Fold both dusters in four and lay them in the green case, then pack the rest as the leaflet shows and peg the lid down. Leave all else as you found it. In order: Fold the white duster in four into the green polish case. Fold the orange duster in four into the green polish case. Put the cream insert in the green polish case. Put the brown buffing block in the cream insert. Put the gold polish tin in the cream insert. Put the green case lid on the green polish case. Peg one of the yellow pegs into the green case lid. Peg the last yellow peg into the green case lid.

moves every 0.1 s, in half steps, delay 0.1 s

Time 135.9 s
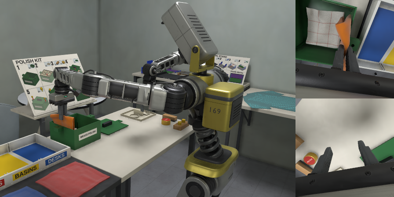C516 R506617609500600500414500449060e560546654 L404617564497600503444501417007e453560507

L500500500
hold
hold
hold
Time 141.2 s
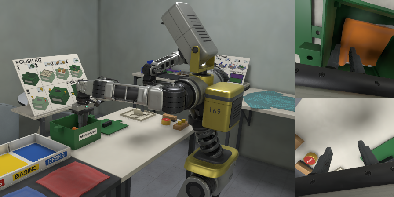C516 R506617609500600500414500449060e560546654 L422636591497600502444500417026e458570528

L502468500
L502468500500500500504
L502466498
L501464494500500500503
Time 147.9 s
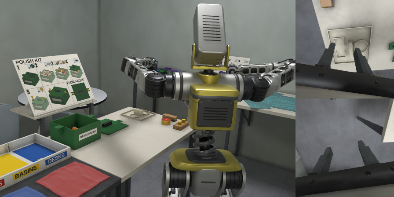C516 R615615616499600500408499539060e683551591 L506618680500600500421500439044e480558613

R555496472 L467522513500480502495
R552496475 L469526511500482500500
R546496477 L469528509500482500500
R542496480 L473532507500484500500
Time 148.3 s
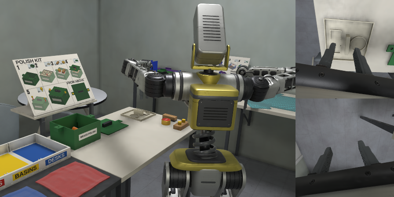C516 R628614610499600500408499539060e693558574 L498623683500600500433500426042e480562613

R536496482 L476532504502486500500
R531498485 L480528504502488500500
R525498487 L482522502500490500503
L490512503
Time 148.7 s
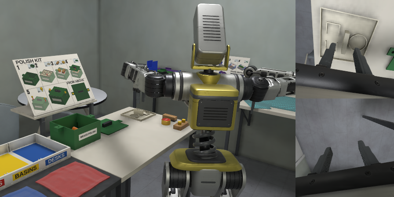C516 R636613606499600500408499539060e696563564 L493630684500600500441500419042e480566613

R504500500 L498504500500498502495
L500500500
hold
hold
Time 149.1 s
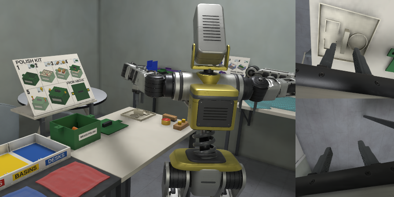C516 R637613606500600500408500539060e696563564 L492631684499600500442500418040e480566613

hold
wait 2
Re500510500 L498508502500500498503
L496518504500500498495
L496528504
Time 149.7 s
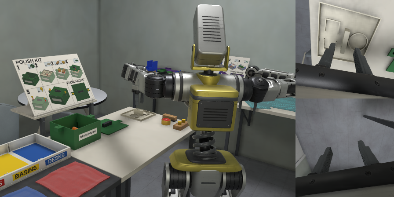C516 R637613606500600500408500539060e696563564 L492632684500600500442500418038e480567614

L498532504500500500497
L498538502
L500540500
L500538502
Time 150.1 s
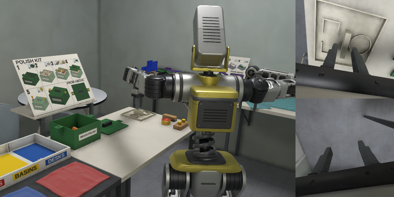C516 R637613606500600500408500539060e696564564 L492640685500600500442500418032e483572615

L500536500
L500528502
L500522500500502500503
L500512500
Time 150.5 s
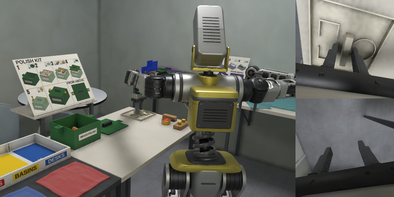C516 R637613606500600500408500539060e696564564 L492646685500600500442500418032e484575615

L498504500500500500495
hold
hold
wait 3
L500500498500500500488
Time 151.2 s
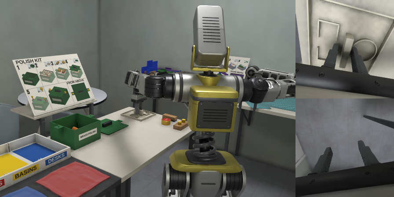C516 R637613606500600500408500539060e696564564 L491647685500600500442500419030e485576615

hold
hold
hold
L500500502500500500482
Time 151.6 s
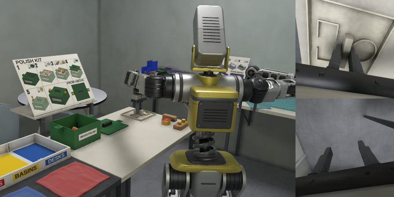C516 R637613606500600500408500539060e696564564 L491647685500600500442500419018e484576615

hold
hold
hold
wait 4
L500486500
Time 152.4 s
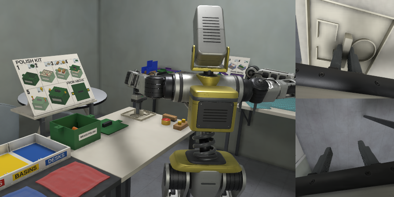C516 R637613606500600500408500539060e696564564 L491647685500600500442500419013e485576615

L500472500
L498460500
L498458498502498500500
L497458494
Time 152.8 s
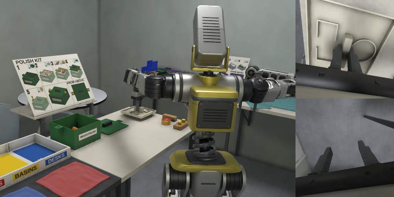C516 R637613606500600500408500539060e696564564 L491641685500600500442500419013e483574615

L495460490
L492462485
L488462479
L481462468
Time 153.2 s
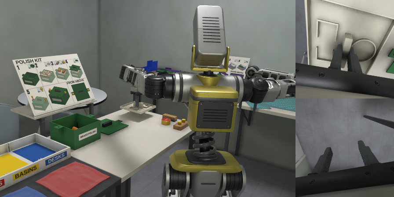C516 R637613606500600500408500539060e696564564 L490633682500600501442501418013e478568612

L475464456
L469466449
L464466443
L462468438
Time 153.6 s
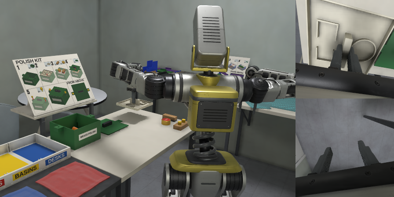C516 R637613606500600500408500539060e696564564 L484625673500600501442501418013e466563605

L459472436
L460480438
L462486440e458490444
L462488440
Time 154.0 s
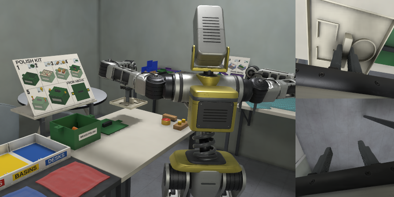C516 R637613606500600500408500539060e696564564 L475620660500600501442501418013e454561592

L462486440
L458486438
L455486436498498500500
L451488435
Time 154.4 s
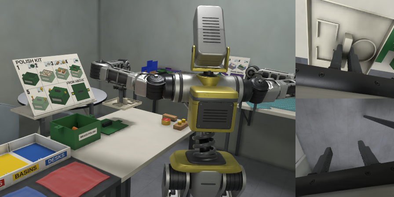C516 R637613606500600500408500539060e696564564 L466618647500600501443501418013e446560579

L451492435500498500500
L449492437
L449492435
L451494437
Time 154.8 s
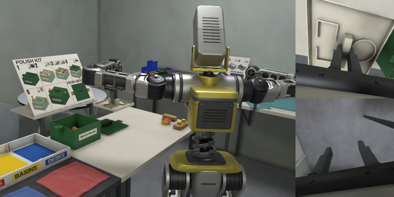C516 R637613606500600500408500539060e696564564 L455616633500600501444501417013e440563564

L453496436498498500500
L455496436
L456496438
L454496438
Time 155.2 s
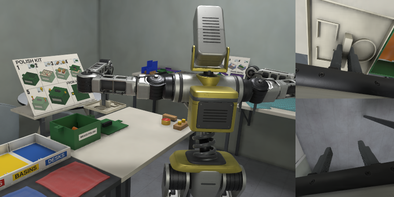C516 R637613606500600500408500539060e696564564 L445615620500600500444500417013e437568550

L454498438
L456500438
L456500440
L458500442e511524453
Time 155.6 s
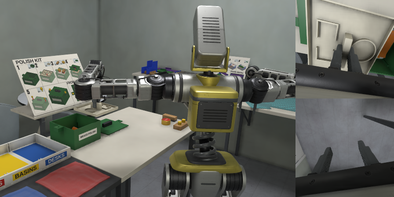C516 R637613606500600500408500539060e696564564 L435615607500600500444501417013e438572537

L460500446
L463502450
L463504450
L465502453e510500465
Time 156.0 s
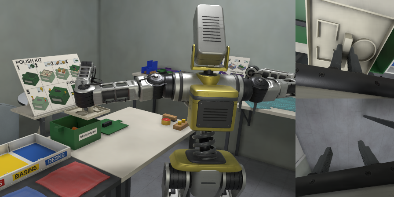C516 R637613606500600500408500539060e696563564 L426615595500600500444501417013e440577528

L468502459
L472500465e509486469
L476500466
L479506470e508484477
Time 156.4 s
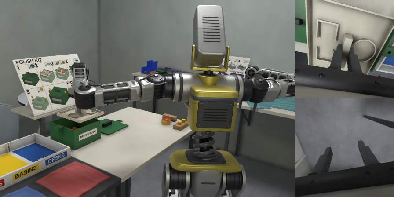C516 R637613606500600500408500539060e696564564 L420616587500600500444500417013e442576521

L481512476
L484520480
L486524483
L491514491
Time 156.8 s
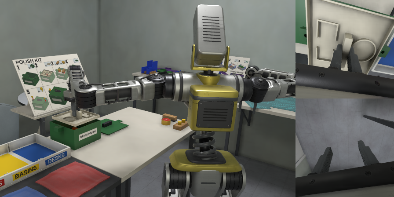C516 R637613606500600500408500539060e696563564 L416619582500600500444500417014e443574516

L498504496
R502500500
hold
hold
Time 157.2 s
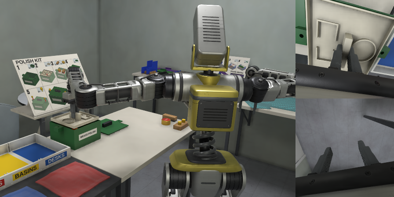C516 R637613606500600500408500539060e696564564 L415620581500600500444500417013e444574516

hold
L500500500
L500504500
L500506500
L500508500
L502510500
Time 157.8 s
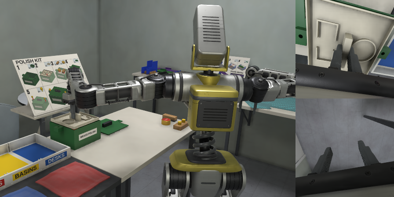C516 R637613606500600500408500539060e696564564 L415621581500600500444500417013e444574515

L500510500
L500510500
L500510500
L500510500
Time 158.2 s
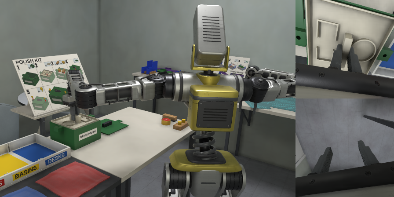C516 R637613606500600500408500539060e696564564 L415624581500600500444500417014e444574515

L500510500
L500512498
L500512498
L500512500
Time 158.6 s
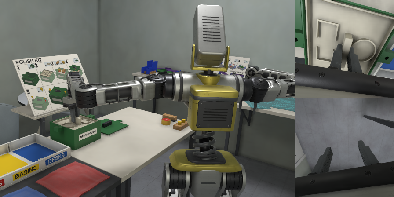C516 R637613606500600500408500539060e696564564 L415626581500600500444500417014e444574515

L500510500
L500510500
L500510500
L500510500
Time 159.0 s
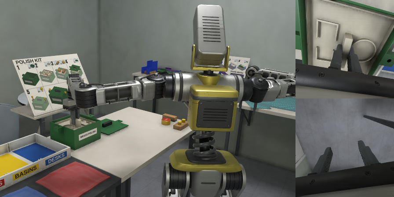C516 R637613606500600500408500539060e696564564 L415629581500600500444500417014e444574515

L500510500
L500510498
L498512498
L500512498
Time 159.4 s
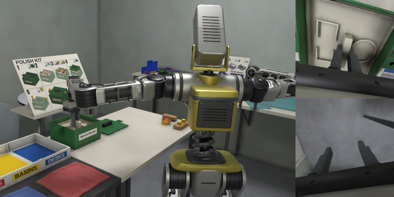C516 R637613606500600500408500539060e696564564 L415631581500600500444500417014e444574515

L500512500
L500510500
L500510500
L502508500
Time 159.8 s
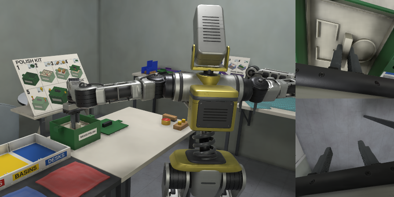C516 R637613606500600500408500539060e696564564 L415634581500600500444500417014e444574515

L500508500
L500500500
hold
hold
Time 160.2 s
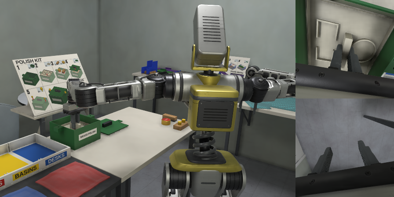C516 R637613606500600500408500539060e696564564 L415634581500600500444500417014e444574515

hold
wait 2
L500500500502500500517
hold
hold
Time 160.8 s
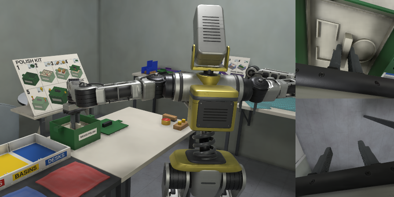C516 R637613606500600500408500539060e696564564 L415634581500600500444500417029e444574515

hold
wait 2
L500486500500500502500
L500470500498500502505
L500462500
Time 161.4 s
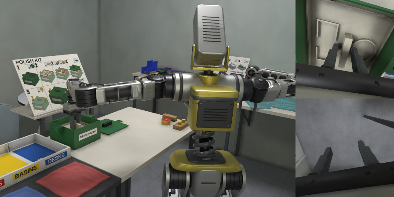C516 R637613606500600500408500539060e696564564 L415633581500600501444501417030e444574515

L502460504
L511454507
L520450514500500500505
L530456521e495502511
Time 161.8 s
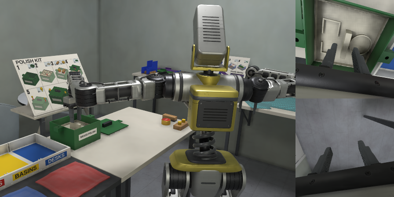C516 R637613606500600500408500539060e696564564 L416624581499600500444500417035e444573515

L539466526
L543482530
L543494530
L547502531
